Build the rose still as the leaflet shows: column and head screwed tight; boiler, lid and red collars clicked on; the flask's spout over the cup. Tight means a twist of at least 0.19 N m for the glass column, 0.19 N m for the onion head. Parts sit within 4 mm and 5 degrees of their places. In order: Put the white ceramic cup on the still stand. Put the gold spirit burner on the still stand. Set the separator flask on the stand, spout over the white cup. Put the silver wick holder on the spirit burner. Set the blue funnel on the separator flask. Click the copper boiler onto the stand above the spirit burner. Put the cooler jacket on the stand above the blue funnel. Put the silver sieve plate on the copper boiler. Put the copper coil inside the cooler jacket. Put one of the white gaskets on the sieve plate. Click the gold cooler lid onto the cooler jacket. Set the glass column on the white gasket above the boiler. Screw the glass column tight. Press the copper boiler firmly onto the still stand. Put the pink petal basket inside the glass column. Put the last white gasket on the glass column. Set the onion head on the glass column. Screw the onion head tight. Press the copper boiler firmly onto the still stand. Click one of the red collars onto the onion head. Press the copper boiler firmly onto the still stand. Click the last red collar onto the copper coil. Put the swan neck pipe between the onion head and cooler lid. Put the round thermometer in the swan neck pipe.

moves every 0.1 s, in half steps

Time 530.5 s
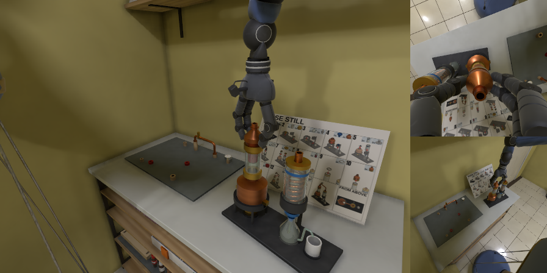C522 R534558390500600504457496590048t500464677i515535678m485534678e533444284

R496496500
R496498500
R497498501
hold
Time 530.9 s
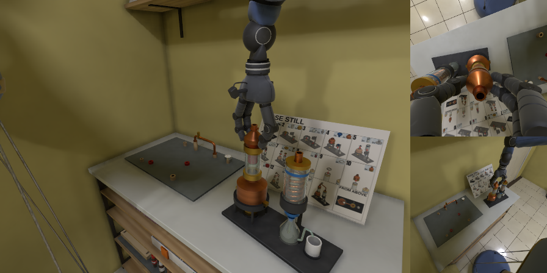C522 R534560391500600504457496590048t500464677i515535678m485534678e533445284

R496496500
R496496498
R496498498
hold
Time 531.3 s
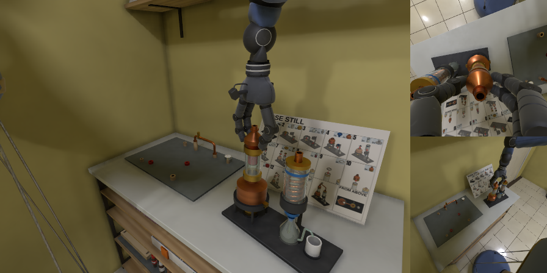C522 R534560391500600504457496590048t500464677i515535678m485534678e533445284

R496498500
R497492501
hold
hold
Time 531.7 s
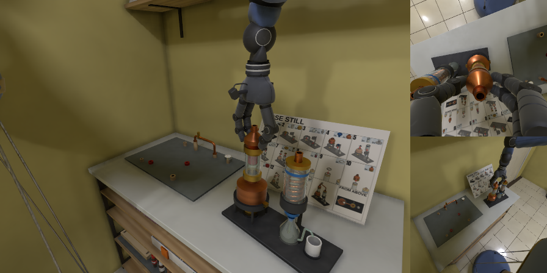C522 R534560391500600504457496590048t500464677i515535678m485534678e533445285

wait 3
R496494500
R496496500
R496498500
R495502502t500514496i500489497m500490497
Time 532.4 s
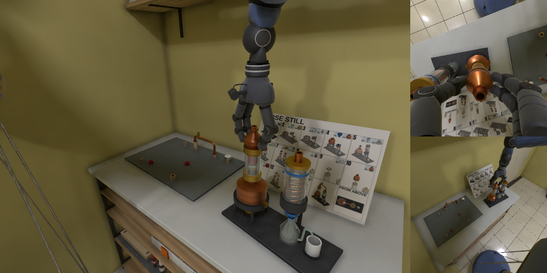C522 R533561391500600504457496590048t500464677i515535678m485534678e533445285

Rt500505499i500496499m500496499
Rt500499500i500501500m500501500
Rt500498500i500502500m500502500
Rt500497500i500503500m500503500
Rt500496500i500504500m500504500
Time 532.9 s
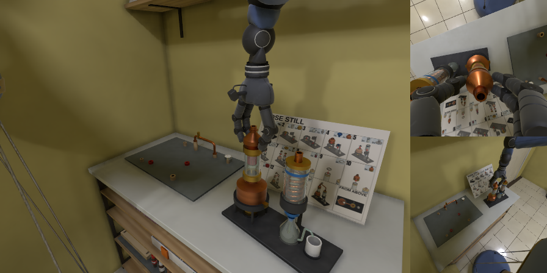C522 R533561391500600504457496590054t500461677i515538678m485537678e533445285

R496498498t500488500i500512500m500512500
Ri500510500
hold
hold
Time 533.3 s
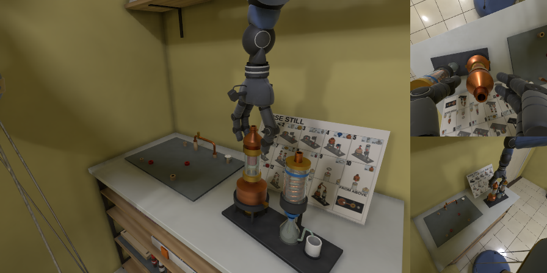C522 R533561391500600504457496590075t500450677i515548678m485548678e533445285

hold
hold
R496498500500502496500
R494498499502502492500t500499500i500502500m500501500
R492498498504504488500
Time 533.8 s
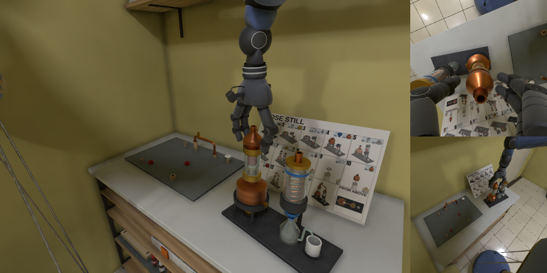C522 R533561391504600505458497591077t500450677i515549678m485549678e533446284

R491498496505506485500t500498500i500502500m500502500
R488498496506506479500
R487498496506508474500t500498500i500502500m500503500
R487502496507508472500m500502500
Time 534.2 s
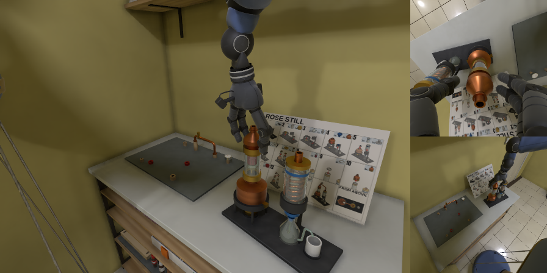C522 R532562390520598509463499593080t500448677i515550678m485551678e532446282

R487506496508508475500t500498500i500503500m500503500
R488508496508510475500t500498500m500502500
R489510499509510473500t500497500i500503500m500503500
R488516501509510473500
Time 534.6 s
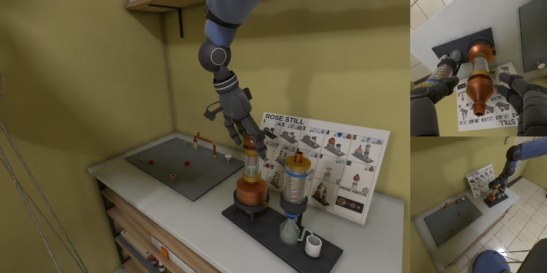C522 R531564390538591512469500595085t500445677i515553678m485553678e532449283

R490520502509512473500t500496500i500504500m500504500
R492528503508512475500
R494536504505512476500t500496500i500504500m500504500e509532545
R494546504506512479500t500496500i500504500m500504500e506536550
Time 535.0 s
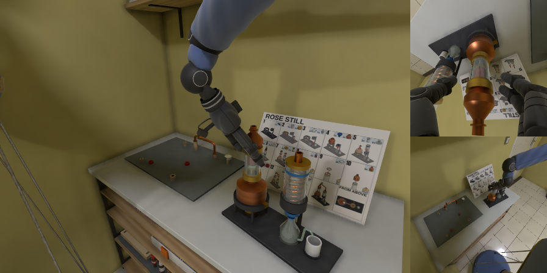C522 R530571390555583513478500597093t500442677i515557678m485557678e534456291

R497552505505510480500t500496500i500504500m500504500e505540545
R499558502503510486500t500495500i500506500m500505500e501544534
R499560502503508490500t500497500i500504500m500503500e497538523
R497558501503504495500t500495500i500505500m500505500e494530508
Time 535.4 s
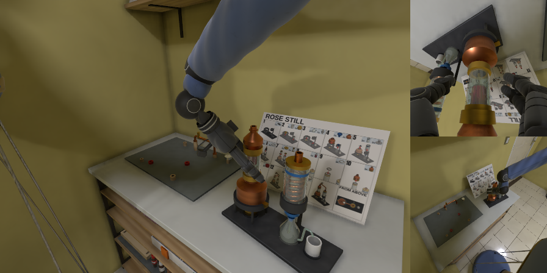C522 R531584391563577511484498599102t500437677i515562678m485562678e534464301

R498550499502502496500t500497500i500502500m500503500e496522496
R496544500t500496500i500504500m500504500e495512491
R495540502m500503500
R495536502
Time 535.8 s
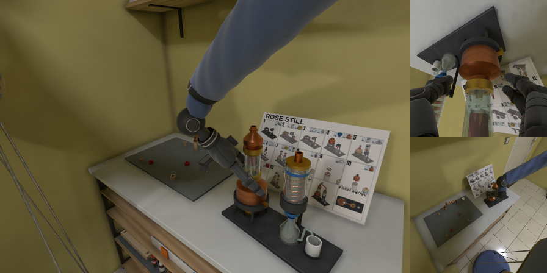C522 R532595391564576511485498599110t500433677i515566678m485566678e534469302

R495532502
R495526502
R494520499
R494514499
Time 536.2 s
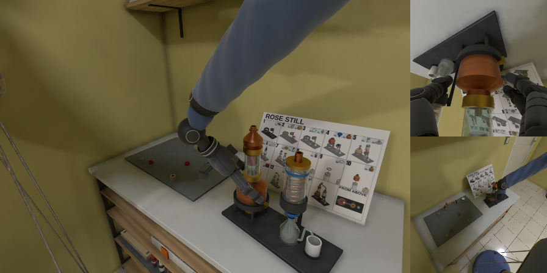C522 R532601391564576511485498599111t500433677i515566678m485566678e533471302

R496510500
hold
hold
hold
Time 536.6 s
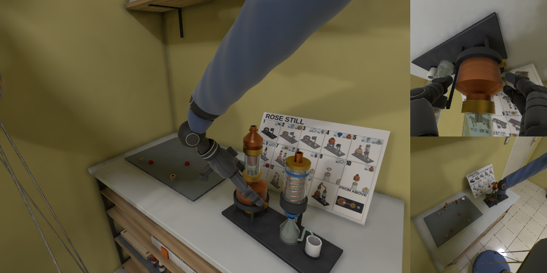C522 R532602391564576512484498599111t500433677i515566678m485566678e533471302

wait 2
Rt500505500i500495500m500495500
R496496503
Rm500495500
Rt500502500i500499500m500499500
Rt500508500i500494500m500494500
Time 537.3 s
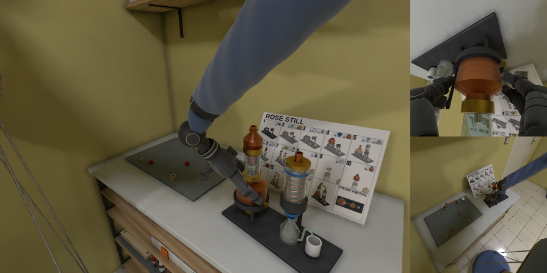C522 R532602391564576512484498599102t500437677i515562678m485561678e533471302

Rt500498500i500499500m500499500
Rt500506500i500493500m500493500
Rt500497500i500502500m500502500
Rt500503500i500495500m500495500
Rt500502500i500495500m500495500
